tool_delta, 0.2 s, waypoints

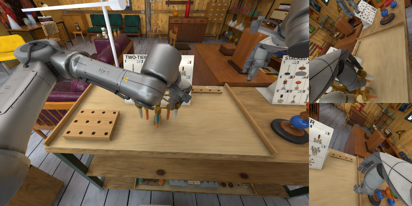R 361 220 409, -1 100 0, 46 0 89, 46, tips 13 19 134, 25 82 135, 7 82 135, -11 44 71. L 87 323 343, -9 99 10, -73 0 -68, 16, tips 15 -28 133, 17 -73 135, 7 -48 68, -11 -46 61. Base. Camera 1332, 0 67 74, 100 0 0

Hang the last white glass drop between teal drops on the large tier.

R500500500500500501501t500499500i500500500m500499499r500500499 L500499500500500499508t499506500i500494500m500502508r500501505 B500500500
